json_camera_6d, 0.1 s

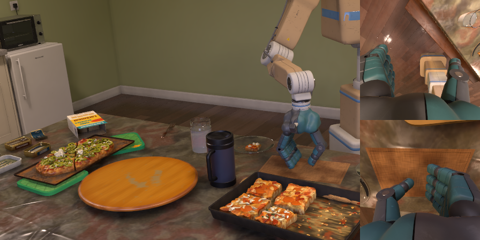R 419 128 1693, 11 94 31, -87 -6 48, 33, tips 0 -30 180, 43 28 184, 14 28 184, -14 28 184, -43 28 184. L 1116 -134 1487, 10 94 31, -99 13 -10, 156, tips 0 97 180, 43 -93 183, 14 -93 183, -14 -93 183, -43 -93 183. Camera 728, -9 -95 -31
{"right": {"position": [0.419, 0.128, 1.693], "rotation": [-0.474, 0.323, -0.819, -0.874, -0.058, 0.482], "gripper": 0.033, "thumb": [0.000, -0.030, 0.180], "index": [0.043, 0.028, 0.184], "middle": [0.014, 0.028, 0.184], "ring": [-0.014, 0.028, 0.184], "little": [-0.043, 0.028, 0.184]}, "left": {"position": [1.116, -0.134, 1.487], "rotation": [0.132, 0.300, -0.945, -0.987, 0.133, -0.096], "gripper": 0.156, "thumb": [0.000, 0.097, 0.180], "index": [0.043, -0.093, 0.183], "middle": [0.014, -0.093, 0.183], "ring": [-0.014, -0.093, 0.183], "little": [-0.043, -0.093, 0.183]}}

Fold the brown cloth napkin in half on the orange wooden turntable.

{"right": {"position": [0.419, 0.131, 1.694], "rotation": [-0.474, 0.322, -0.819, -0.874, -0.058, 0.483], "gripper": 0.033, "thumb": [0.000, -0.031, 0.180], "index": [0.043, 0.028, 0.184], "middle": [0.014, 0.028, 0.184], "ring": [-0.014, 0.028, 0.184], "little": [-0.043, 0.028, 0.184]}, "left": {"position": [1.116, -0.134, 1.487], "rotation": [0.132, 0.301, -0.945, -0.986, 0.133, -0.096], "gripper": 0.156, "thumb": [0.000, 0.097, 0.180], "index": [0.043, -0.093, 0.183], "middle": [0.014, -0.093, 0.183], "ring": [-0.014, -0.093, 0.183], "little": [-0.043, -0.093, 0.183]}}
